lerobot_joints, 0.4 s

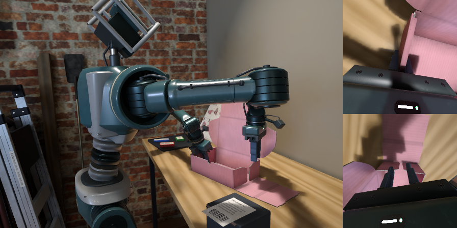R joints 96 49 -105 102 -88 79 -66, 465 -231 115, 1 1 -100, -89 -46 -1, 33. L joints 79 18 -107 107 -130 81 -71, 428 32 20, 40 7 -91, 17 -99 0, 9. Torso joints 445. Base. Camera -169 -823 404, 44 89 -14, 89 -45 -4
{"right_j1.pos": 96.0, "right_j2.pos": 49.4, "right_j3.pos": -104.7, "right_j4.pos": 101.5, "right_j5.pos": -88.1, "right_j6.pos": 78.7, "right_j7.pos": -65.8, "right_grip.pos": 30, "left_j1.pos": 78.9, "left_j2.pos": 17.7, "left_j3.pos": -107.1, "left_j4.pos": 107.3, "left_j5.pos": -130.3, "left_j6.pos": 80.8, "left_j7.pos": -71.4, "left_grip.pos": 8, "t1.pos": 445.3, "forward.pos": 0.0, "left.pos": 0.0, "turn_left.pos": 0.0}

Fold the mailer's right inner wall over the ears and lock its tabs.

{"right_j1.pos": 94.7, "right_j2.pos": 55.6, "right_j3.pos": -103.7, "right_j4.pos": 97.2, "right_j5.pos": -87.5, "right_j6.pos": 79.2, "right_j7.pos": -106.2, "right_grip.pos": 0, "left_j1.pos": 77.8, "left_j2.pos": 17.0, "left_j3.pos": -108.7, "left_j4.pos": 106.6, "left_j5.pos": -133.8, "left_j6.pos": 80.7, "left_j7.pos": -69.2, "left_grip.pos": 1, "t1.pos": 444.9, "forward.pos": 0.1, "left.pos": 0.0, "turn_left.pos": 0.0}
